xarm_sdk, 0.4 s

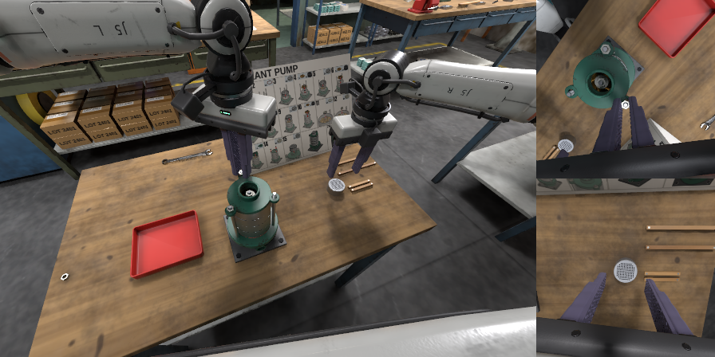R 495 -262 94, 1 0 -100, 9 -100 0, 64. L 443 11 189, 0 1 -100, 46 89 1, 12. Base. Head -7 50. Camera 146 -9 513, 63 -8 -77, -12 -99 0
right.set_servo_cartesian([494.5, -261.9, 94.4, 180.0, -0.3, 5.1])
right.set_gripper_position(426)
left.set_servo_cartesian([443.0, 11.1, 189.4, 179.6, -0.2, 152.8])
left.set_gripper_position(82)
base.move(0.0, 0.0, 0.0)
head.move(-7.0, 50.4)

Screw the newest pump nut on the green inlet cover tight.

right.set_servo_cartesian([494.6, -262.1, 94.0, 180.0, -0.3, 5.1])
left.set_servo_cartesian([444.0, 11.2, 189.5, 179.7, -0.3, 103.7])
left.set_gripper_position(62)
